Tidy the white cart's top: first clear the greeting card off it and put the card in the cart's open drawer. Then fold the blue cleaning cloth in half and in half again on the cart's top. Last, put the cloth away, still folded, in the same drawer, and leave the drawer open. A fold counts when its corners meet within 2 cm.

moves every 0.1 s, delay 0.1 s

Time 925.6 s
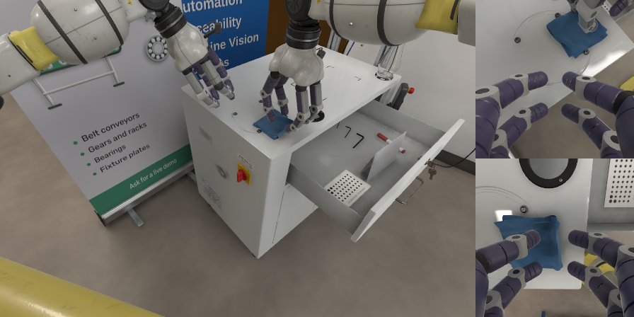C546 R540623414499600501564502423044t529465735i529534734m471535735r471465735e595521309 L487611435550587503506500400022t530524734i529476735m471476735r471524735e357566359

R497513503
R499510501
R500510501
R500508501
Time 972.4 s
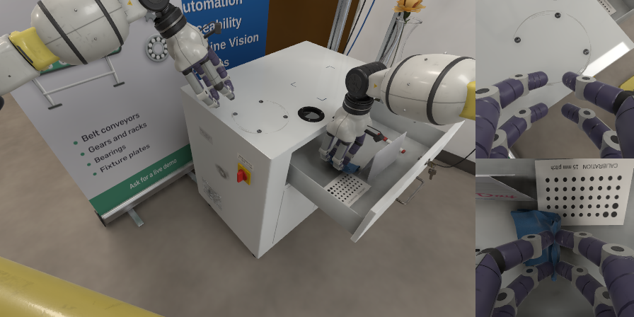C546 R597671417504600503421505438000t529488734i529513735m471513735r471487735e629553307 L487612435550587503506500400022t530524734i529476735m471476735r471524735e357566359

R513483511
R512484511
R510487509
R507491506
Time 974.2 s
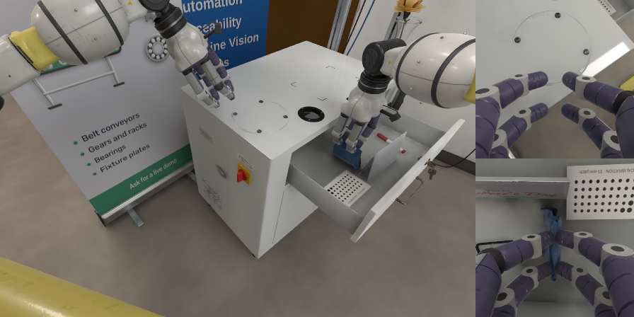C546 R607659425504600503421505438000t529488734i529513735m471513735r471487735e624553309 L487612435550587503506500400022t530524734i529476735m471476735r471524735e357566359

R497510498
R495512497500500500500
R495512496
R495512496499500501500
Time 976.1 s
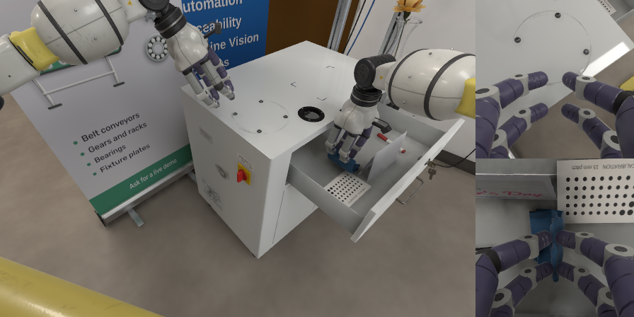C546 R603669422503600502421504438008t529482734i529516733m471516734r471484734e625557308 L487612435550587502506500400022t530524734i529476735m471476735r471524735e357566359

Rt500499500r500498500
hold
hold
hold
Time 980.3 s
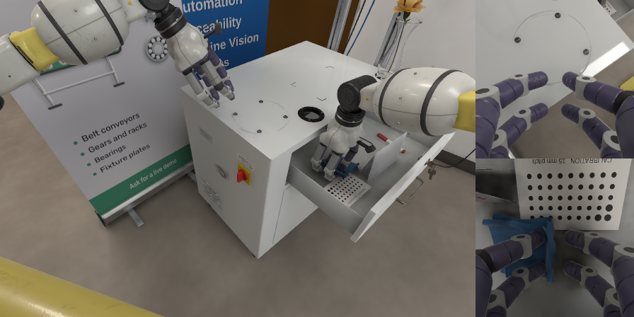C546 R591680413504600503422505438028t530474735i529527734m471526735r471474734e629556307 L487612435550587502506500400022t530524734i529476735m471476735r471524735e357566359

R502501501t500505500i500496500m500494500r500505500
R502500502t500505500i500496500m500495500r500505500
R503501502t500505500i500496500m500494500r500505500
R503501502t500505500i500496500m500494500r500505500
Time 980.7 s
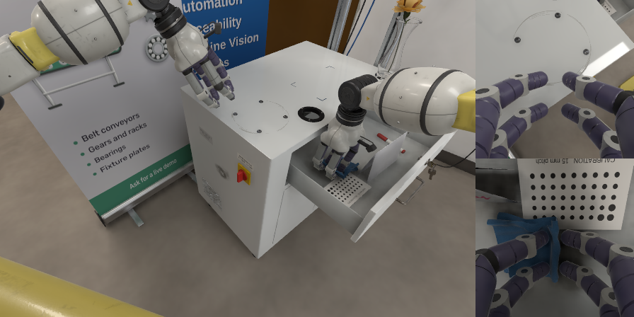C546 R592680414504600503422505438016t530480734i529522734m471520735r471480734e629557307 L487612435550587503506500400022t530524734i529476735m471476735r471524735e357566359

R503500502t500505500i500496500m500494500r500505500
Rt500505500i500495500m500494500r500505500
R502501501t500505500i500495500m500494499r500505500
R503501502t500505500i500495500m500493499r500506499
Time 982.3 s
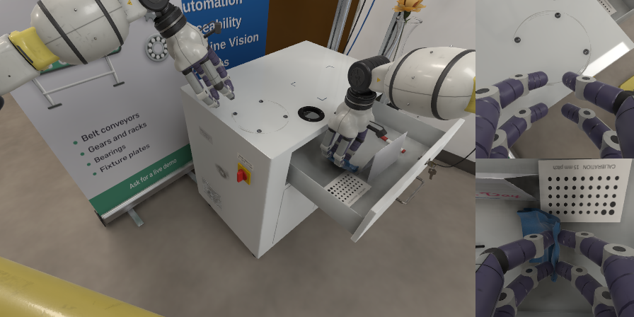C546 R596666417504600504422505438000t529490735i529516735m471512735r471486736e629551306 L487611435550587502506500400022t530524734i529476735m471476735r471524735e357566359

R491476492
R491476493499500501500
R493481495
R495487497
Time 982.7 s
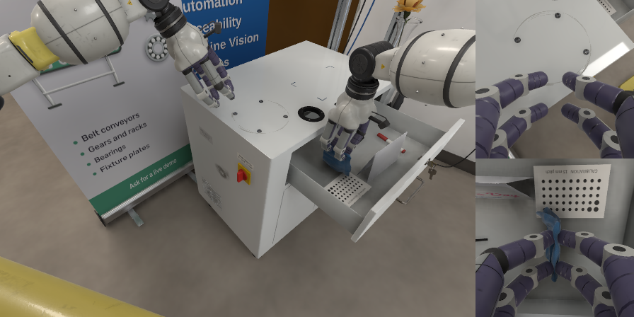C546 R592656414503600504422505438000t529490735i529516735m471512735r471486736e631543305 L487611435550587502506500400022t530524734i529476735m471476735r471524735e357566359

R496495498498500501500
hold
hold
hold
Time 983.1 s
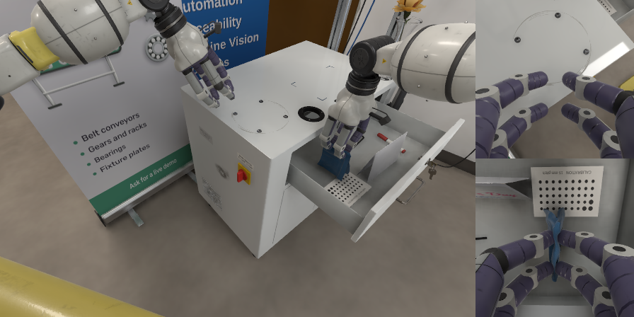C546 R591653413503600502422503438000t529490735i529516735m471512735r471486736e631542305 L487611435550587502506500400022t530524734i529476735m471476735r471524735e357566359

hold
hold
hold
hold
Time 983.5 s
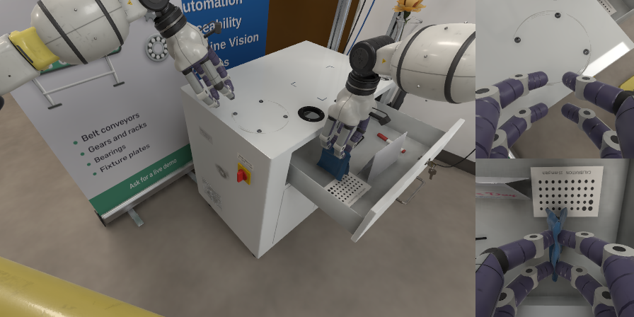C546 R591653413502600502422503438000t529490735i529516735m471512735r471486736e630542305 L487611435550587503506500400022t530524734i529476735m471476735r471524735e357566359

hold
hold
hold
hold
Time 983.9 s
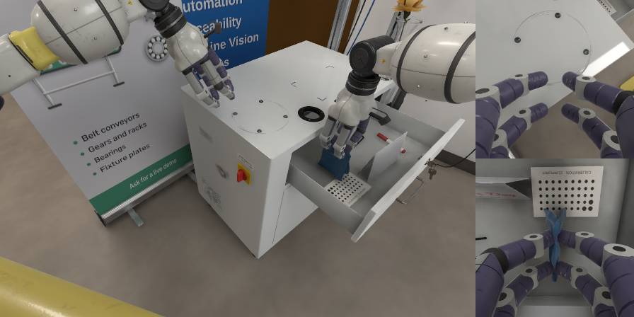C546 R591653413502600502422503438000t529490735i529516735m471512735r471486736e630542305 L487611435550587502506500400022t530524734i529476735m471476735r471524735e357566359

hold
hold
hold
hold
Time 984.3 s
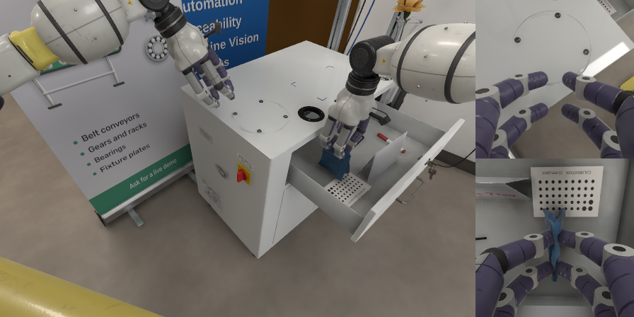C546 R591653413502600502422503438000t529490735i529516735m471512735r471486736e630542305 L487611435550587502506500400022t530524734i529476735m471476735r471524735e357566359

hold
hold
hold
hold
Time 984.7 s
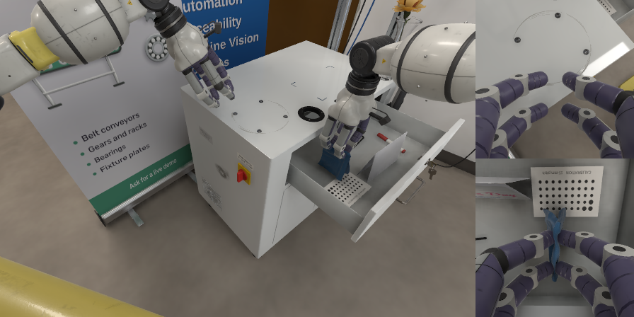C546 R591653413502600502422503438000t529490735i529516735m471512735r471486736e630542305 L487611435550587502506500400022t530524734i529476735m471476735r471524735e357566359

hold
hold
hold
hold
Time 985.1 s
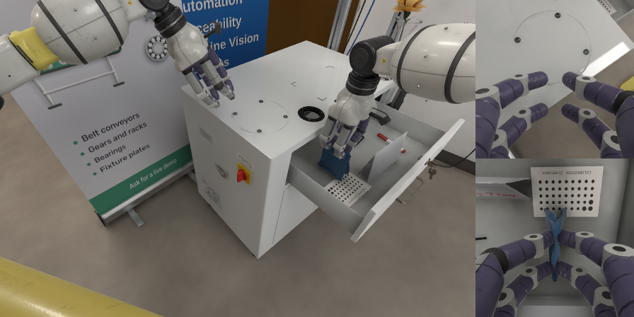C546 R591653413502600502422503438000t529490735i529516735m471512735r471486736e630542305 L487611435550587502506500400022t530524734i529476735m471476735r471524735e357566359

hold
hold
hold
hold
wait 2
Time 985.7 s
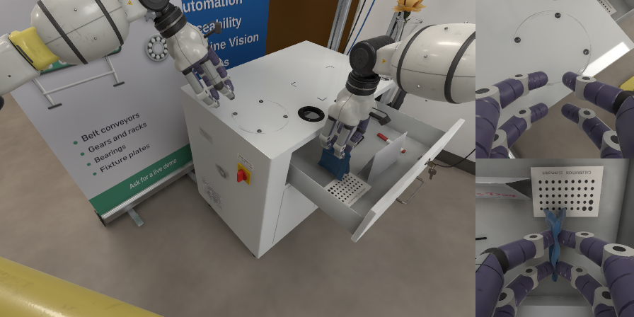C546 R591653413502600502422503438000t529490735i529516735m471512735r471486736e630542305 L487611435550587502506500400022t530524734i529476735m471476735r471524735e357566359

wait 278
R499492499 L497499500500501499500
R498483498 L494498501500502498500
R497468497 L488497502500504497500
R495457495 L483497502500506496500
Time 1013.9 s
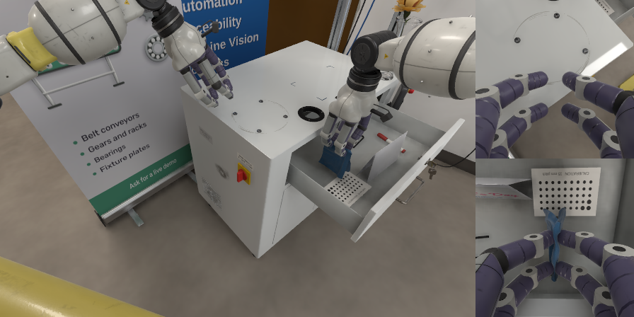C546 R591649413503600502422503438000t529490735i529516735m471512735r471486736e631540304 L485611435551586501503500400022t530524734i529476735m471476735r471524735e356567358

R494450494 L480496503499507495500
R493448494 L479496503499507494500
R494446494 L480496503499507495500
R494448494e493473494 L480496503499506495500
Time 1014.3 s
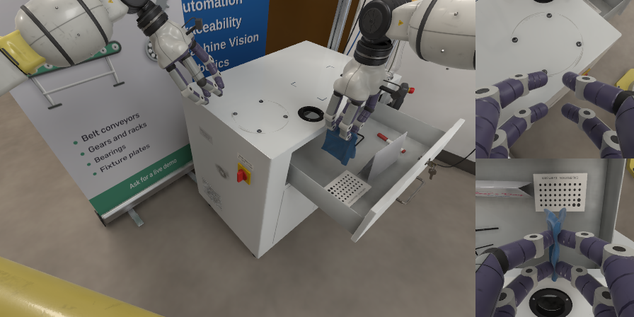C546 R588627410503600503422504438000t529490735i529516735m471512735r471486736e632529301 L477609436558582495493499400022t530524734i529476735m471476735r471524735e352569356

R494447494 L481496503499506495500
R493451495499499500500 L481496503499506495500
R489459496499495500500 L484496503499506496500
R486472496498491500500 L487497502499505497500
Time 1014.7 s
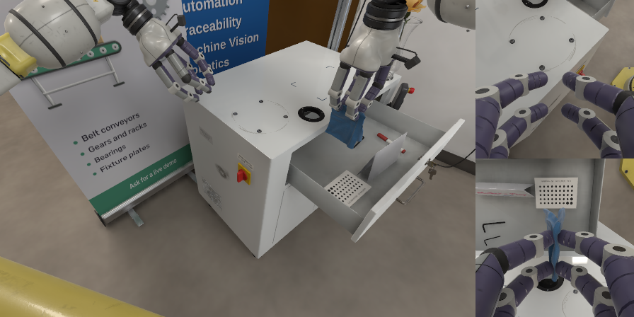C546 R585605408502600504423504437000t529490735i529516735m471512735r471486736e631517297 L469607437563577489483499401022t530524734i529476735m471476735r471524735e349572354

R482485498498487500500 L491499502500503498500
R479494499498483500500 L493500502500502499500
R477499498498482500500 L494499501499502499500
R478499499499482500500 L495499501
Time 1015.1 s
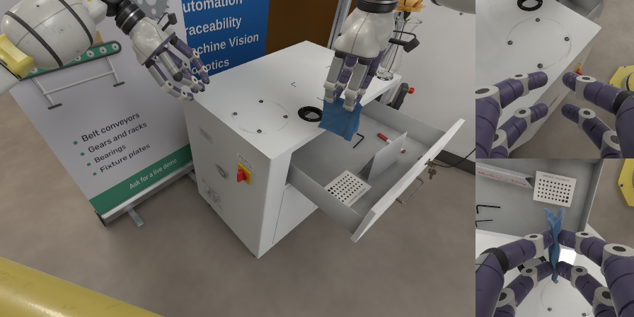C546 R577599407502600502438503422000t529490735i529516735m471512735r471486736e626515298 L465606438565574485479499402022t530524734i529476735m471476735r471524735e348573354

R478498499499482500500 L495499500500502499500
R477498499499482500500 L494498500500502499500
R477498499500482500500 L494499501500502499500
R477498499500481501500 L494499502500502499500
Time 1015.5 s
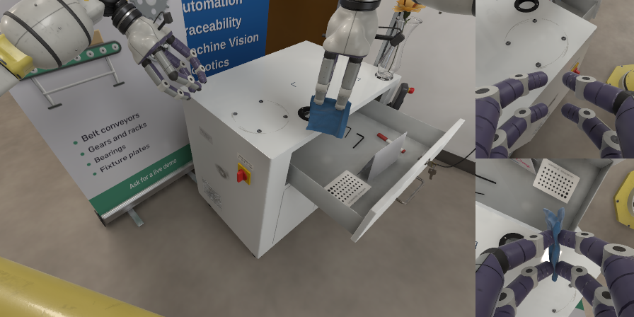C546 R567598407501600501462501408000t530490735i529516735m471512735r471486736e621516301 L462605438566573483476499403022t530524734i529476735m471476735r471524735e348573354

R478498498499482501500 L495499501500502499500
R478498498499482501500 L494498501500502499500e499498499
R477499499500482500500 L495499501500502499500e499497499
R476499500500482500500 L495498501500501498500
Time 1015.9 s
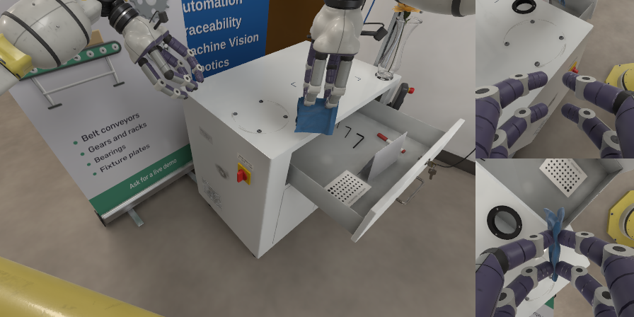C546 R557598406500600500489500401000t530490735i529516735m471512735r471486736e616518303 L460605438567572481472500404022t530524734i529476735m471476735r471524735e349573354

R475500501500483501500 L496499500500501499500
R474502503500482501500
R474504504501482500500 L499500500
R472504505502482500500
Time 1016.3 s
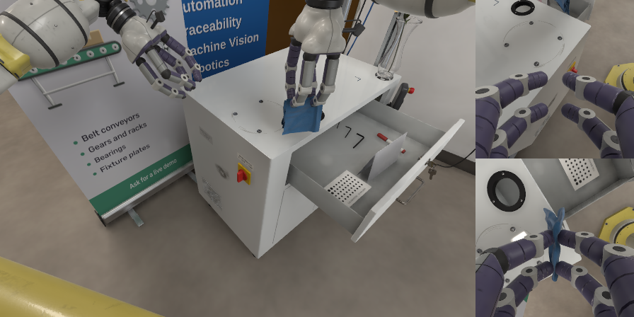C546 R546598407500600500517500401000t530490735i529516735m471512735r471486736e609520306 L459604438568571480471500404022t530524734i529476735m471476735r471524735e348573354

R471505506502482501500
R472505506501482501500
R472505506502482500500
R472505506502483500500
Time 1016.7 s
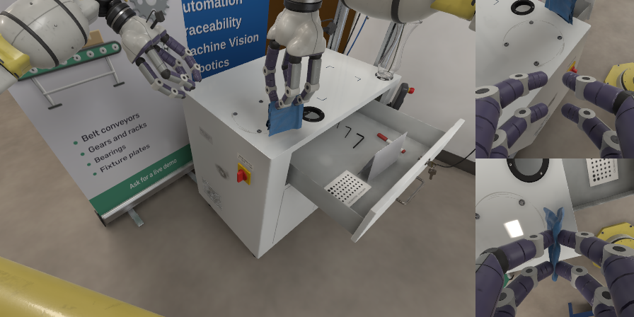C546 R534600409499600501544501410000t530490735i529516735m471512735r471486736e600523309 L458604438567571480471500404022t530524734i529476735m471476735r471524735e348573354

R475506507502486501500
R479508509502489501500
R483510510503493501500
R486510511503497501500
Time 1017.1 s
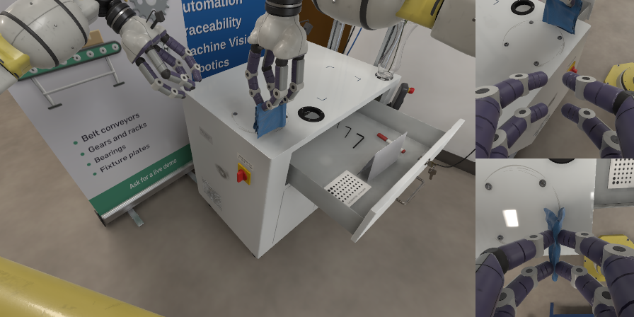C546 R524603413498600502561503420000t530490735i529516735m471512735r471486736e590527312 L458604438567571480471500404022t530524734i529476735m471476735r471524735e348572354

R489511512503500502500
R490512513 L500500501
R492513512502500501500
R493512510503500501500 L500500500
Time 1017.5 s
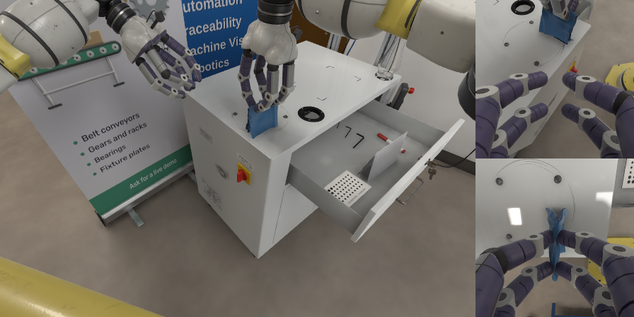C546 R519608418496600504561506421000t530490735i529516735m471512735r471486736e584531313 L458604438567571480471500404022t530524734i529476735m471476735r471524735e348573354

R495512506502500500500
R499513501500500499500
R501514498499500499500 L500500500
R503513497499500498500
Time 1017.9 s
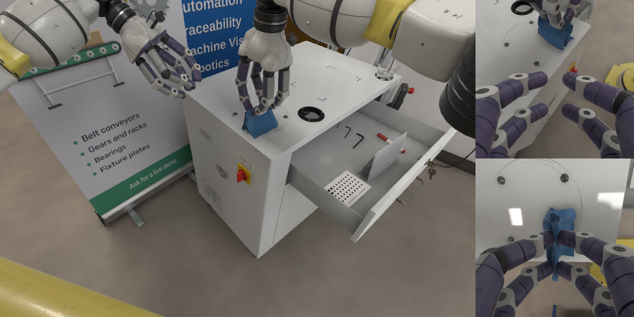C546 R518613420496600504562506421000t530490735i529516735m471512735r471486736e580535314 L459604438567571480471500404022t530524734i529476735m471476735r471524735e348573354

R503509497
R501505498
hold
R501501500499500500500
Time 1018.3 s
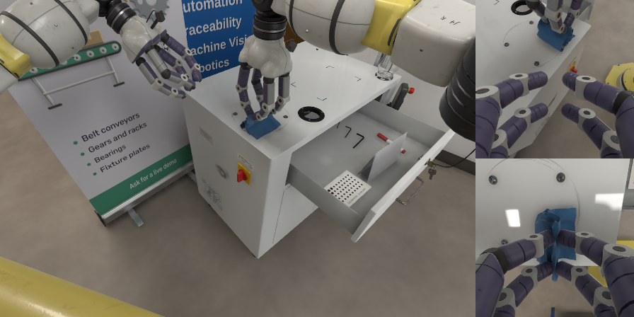C546 R518617419498600504562504421000t530490735i529516735m471512735r471486736e581536315 L459604438567571480471500404022t530524734i529476735m471476735r471524735e348573354

hold
hold
hold
hold
hold
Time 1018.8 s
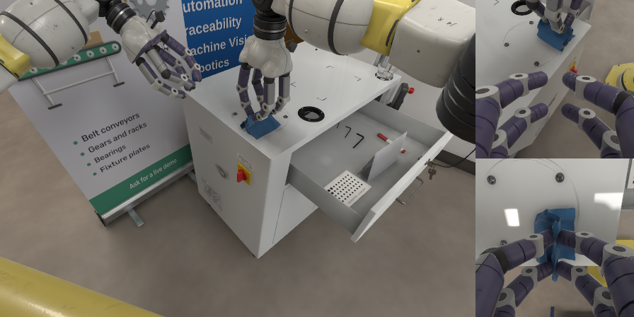C546 R518617419498600503562504421000t530490735i529516735m471512735r471486736e580537315 L459604438567571480471500404022t530524734i529476735m471476735r471524735e348573354

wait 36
R500499500
R501497499
R501493498
R502488497
R503485496
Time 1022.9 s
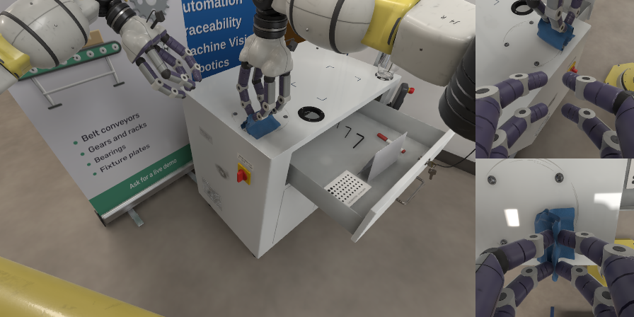C546 R519616418498600503562504421000t530490735i529516735m471512735r471486736e581536314 L459604438567571480471500404022t530524734i529476735m471476735r471524735e348573354

R503487497
R502491498e499492499
R501496499
hold
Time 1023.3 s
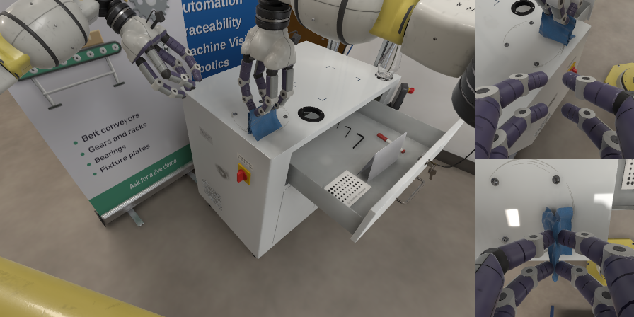C546 R520610417498600503562504421000t530490735i529516735m471512735r471486736e582532314 L459604438567571480471500404022t530524734i529476735m471476735r471524735e348573354

hold
hold
hold
R501501498
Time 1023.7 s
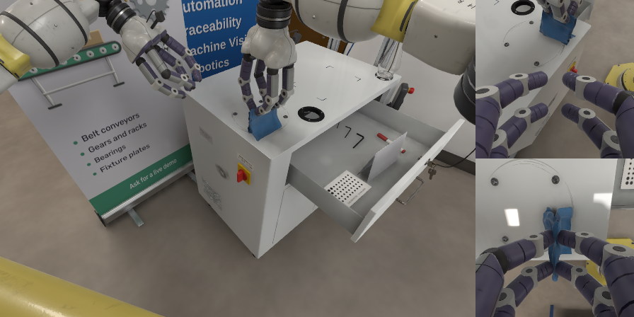C546 R520610417498600503562504421000t530490735i529516735m471512735r471486736e582532313 L459604438567571480471500404022t530524734i529476735m471476735r471524735e348573354

R503502496
R505504494
R506506493
R506508493499500500500
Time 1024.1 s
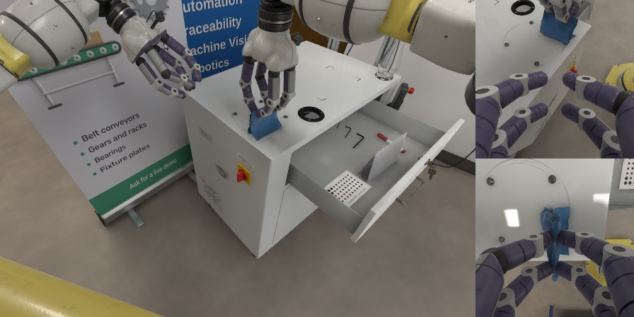C546 R521611415498600503562504421000t530490735i529516735m471512735r471486736e586531313 L459604438568571480471500404022t530524734i529476735m471476735r471524735e348573354

R505509494498500499500
R503509496
R502506498
R502503499499499500500
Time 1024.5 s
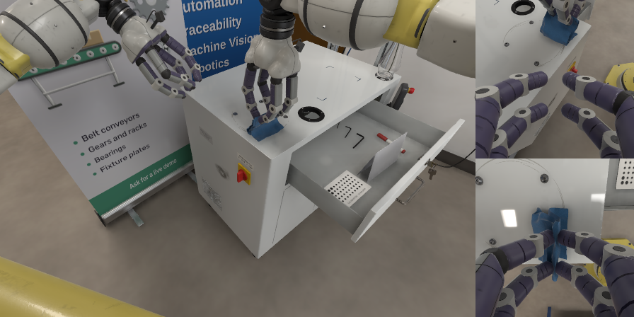C546 R523615413499600502562502421000t530490735i529516735m471512735r471486736e589532313 L459604438567571480471500404022t530524734i529476735m471476735r471524735e348573354

hold
hold
hold
hold
hold
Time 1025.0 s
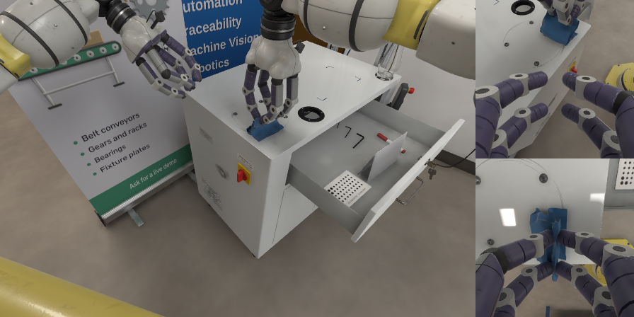C546 R523615413499600501562502422000t530490735i529516735m471512735r471486736e589532313 L459604438567571480471500404022t530524734i529476735m471476735r471524735e348573354

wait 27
R501501498
R503501496
R506501493
R508502491499500500500
R508502490
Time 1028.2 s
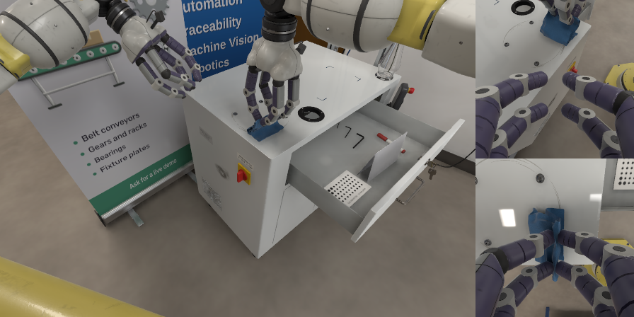C546 R525616411499600502562502422000t530490735i529516735m471512735r471486736e593532313 L459604438568571480471500404022t530524734i529476735m471476735r471524735e348573354

R508502490499500499500
R506501492
R504501495
R502501498
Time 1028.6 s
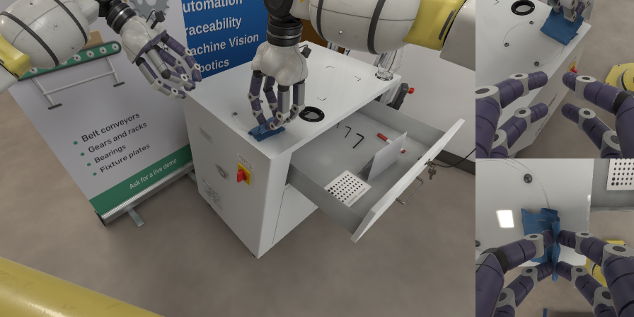C546 R528617407500600501562501422000t530490735i529516735m471512735r471486736e599530312 L459604438568571480471500404022t530524734i529476735m471476735r471524735e348573354

hold
R500500500499500500500
R500500500499500500500
R500500500
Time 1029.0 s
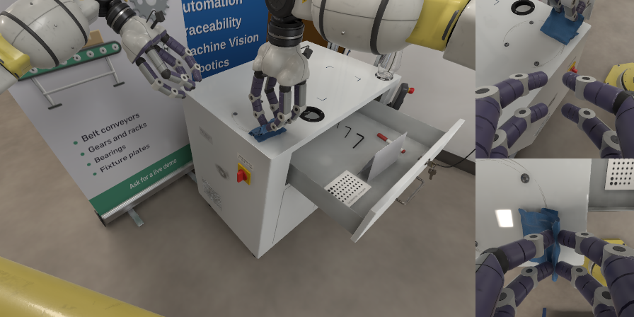C546 R528617406500600500562500422000t530490735i529516735m471512735r471486736e599530312 L459604438567571480471500404022t530524734i529476735m471476735r471524735e348573354

hold
hold
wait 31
R499503501
R499506501
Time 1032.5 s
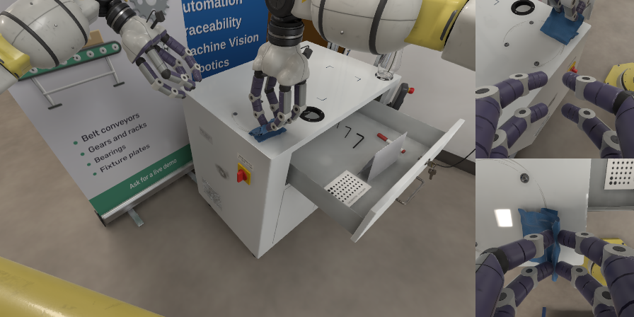C546 R528617406500600500562500422000t530490735i529516735m471512735r471486736e599531312 L459604438567571480471500404022t530524734i529476735m471476735r471524735e348573354

R498510502
R497511504
R494509507
R492507510
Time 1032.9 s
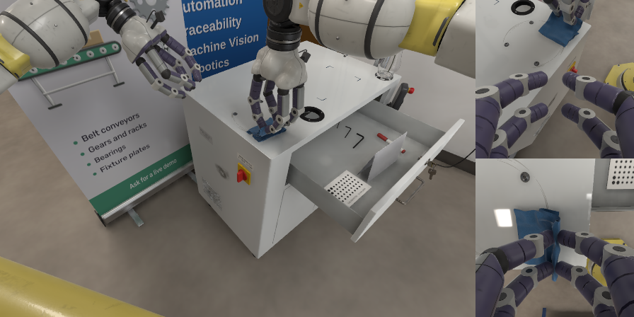C546 R527621407500600500562500422000t530490735i529516735m471512735r471486736e597533313 L459604438567571480471500404022t530524734i529476735m471476735r471524735e348573354

R491505511
R491504511
R493502509
R495502506
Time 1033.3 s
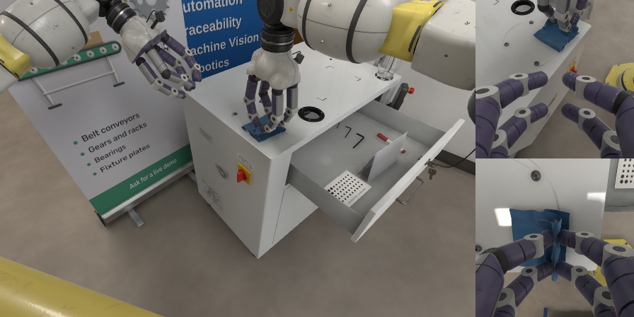C546 R524623412500600499562499422000t530490735i529516735m471512735r471486735e589537314 L459604438567571480471500404022t530524734i529476735m471476735r471524735e348573354

R497501503
hold
hold
R501500500501500500500
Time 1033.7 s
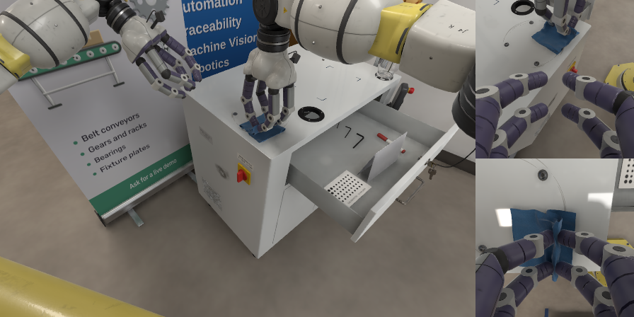C546 R523624414500600499562499422000t530490735i529516735m471512735r471486735e586538315 L459604438567571480471500404022t530524734i529476735m471476735r471524735e348573354

hold
hold
hold
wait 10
R497501503
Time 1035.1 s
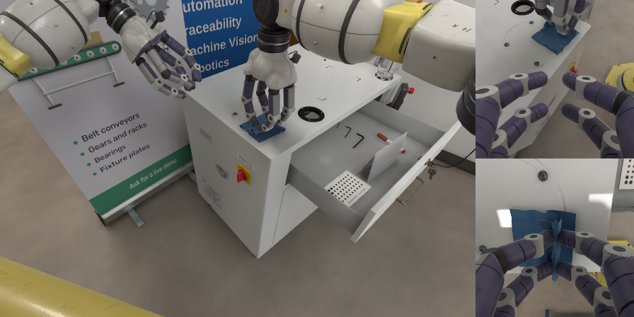C546 R523624414500600500562500422000t530490735i529516735m471512735r471486736e587537315 L459604438567571480471500404022t530524734i529476735m471476735r471524735e348573354

R494502507501500501500
R491503511
R490503514502500502500
R488504514503500502500
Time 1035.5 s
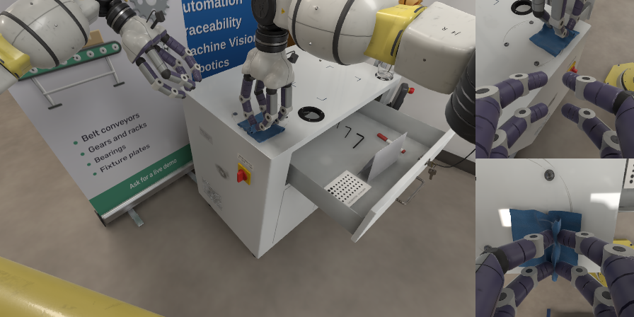C546 R521624416499600501562501422000t530490735i529516735m471512735r471486736e583539315 L459604438567571480471500404022t530524734i529476735m471476735r471524735e348573354

R489505515504500501500
R489506513503500501500
R492506510
R498507503
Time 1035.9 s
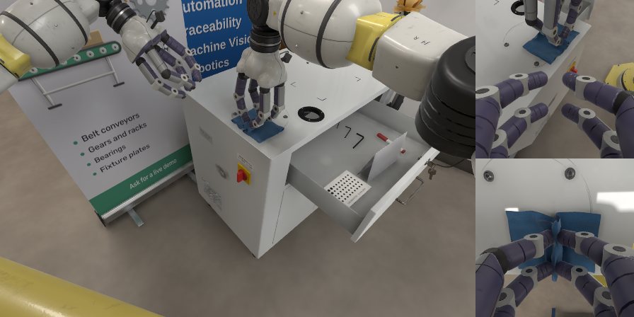C546 R516626422496600503562505422000t530490735i529516735m471512735r471486736e575543316 L459604438567571480471500404022t530524734i529476735m471476735r471524735e348573354

R504507497501500498500
R507506493499500498500
R507503492498500498500
R507501492498500498500
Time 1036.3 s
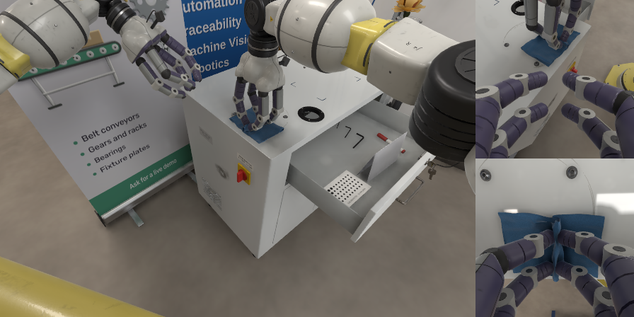C546 R516629422498600503562504422000t530490735i529516735m471512735r471486736e574544316 L459604438567571480471500404022t530524734i529476735m471476735r471524735e348573354

R505501494498500498500
R502500497
hold
hold
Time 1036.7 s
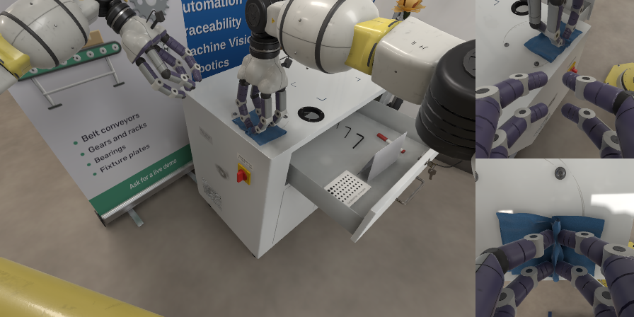C546 R518630419500600501562500421000t530490735i529516735m471512735r471486735e576544316 L459604438567571480471500404022t530524734i529476735m471476735r471524735e348573354

hold
hold
R500502500
R500503500
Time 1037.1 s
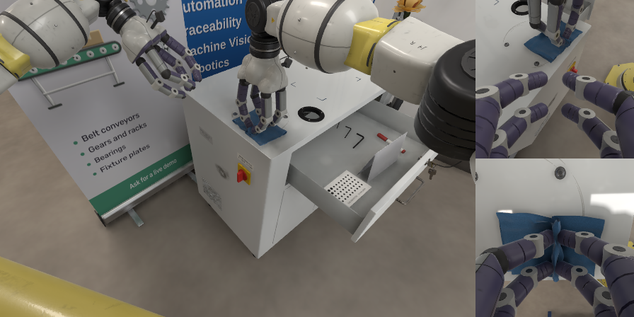C546 R518630419500600500562500421000t530490735i529516735m471512735r471486735e576544316 L459604438567571480471500404022t530524734i529476735m471476735r471524735e348573354

R500504500
R500505500
hold
R500504500500500500500
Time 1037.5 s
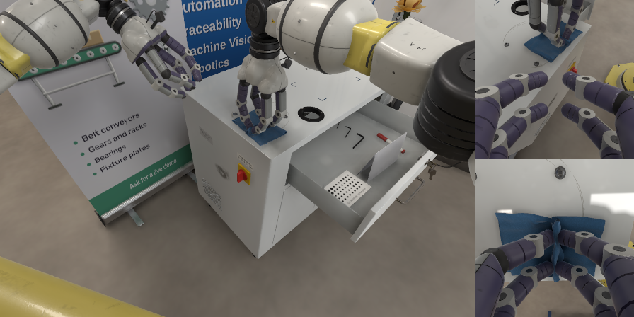C546 R518630419500600500562500421000t530490735i529516735m471512735r471486735e576544316 L459604438567571480471500404022t530524734i529476735m471476735r471524735e348573354

hold
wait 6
Rt500514493i500477490m500478490r500523490
Rt500502496i500490494m500491494r500510494
Rt500485499i500509498m500512498r500490498
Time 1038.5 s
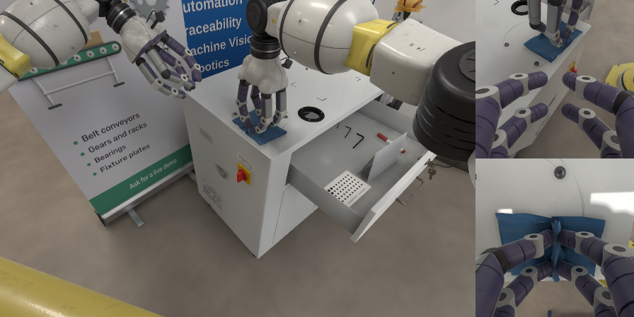C546 R518630419500600500562500421000t530490735i529516735m471512735r471486735e576544316 L459604438567571480471500404022t530524734i529476735m471476735r471524735e348573354

Rt500478500i500520500m500523500r500479500
Rt500477501i500522501m500525501r500477501
Rt500484501i500514501m500522502r500484501
Rt500494500m500515501r500491500
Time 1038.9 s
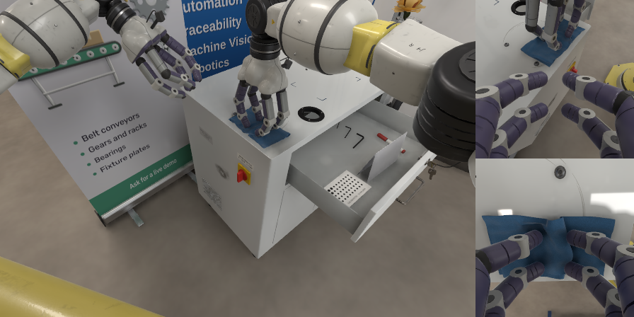C546 R518631419500600500562500421041t530466734i529533734m471532733r471467734e576545316 L459604438567571480471500404022t530524734i529476735m471476735r471524735e348573354

Rt500499500m500511501
Rt500501500i500498500m500503501r500501500
Rt500506499i500491498m500491499r500510498
Rt500511497i500484496m500482497r500518496
